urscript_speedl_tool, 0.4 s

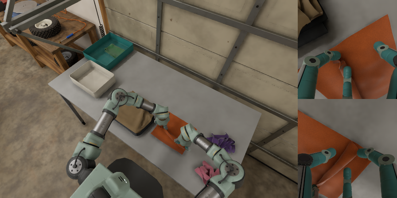R 227 1086 379, 6 99 9, -58 11 -81, 49, tips 0 -35 146, 27 15 147, -27 15 147. L 98 1107 531, 10 98 14, 58 -17 80, 60, tips 0 66 146, 21 -12 146, -21 -12 146. Base. Camera 1959, 0 83 56, 100 0 0

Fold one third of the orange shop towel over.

speedl(in_tool([0.001, 0.027, 0.038, 0.00, 0.00, 0.00]), a=5) # right
rq_move(167) # right
set_thumb([0.000, 0.000, 0.002]) # right
set_index([0.009, 0.002, 0.000]) # right
set_middle([-0.007, 0.005, 0.000]) # right
speedl(in_tool([0.000, 0.000, 0.000, 0.00, 0.00, 0.00]), a=5) # left
rq_move(148) # left
set_thumb([0.000, 0.000, 0.000]) # left
set_index([0.000, 0.000, 0.000]) # left
set_middle([0.000, 0.000, 0.000]) # left
set_base([0.000, 0.000, 0.000])
